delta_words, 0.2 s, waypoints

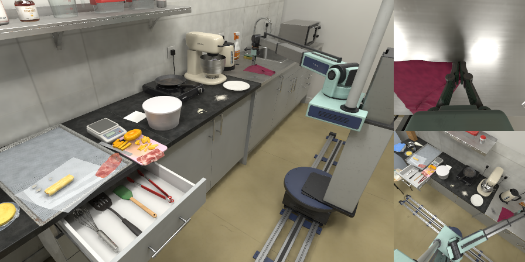R 537 676 2284, 0 100 0, 56 -1 83, 2. Base. Camera 834, 0 53 85, 100 0 0

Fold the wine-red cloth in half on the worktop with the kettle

R left 2 down 2 near 1 tipaway 0 close 2
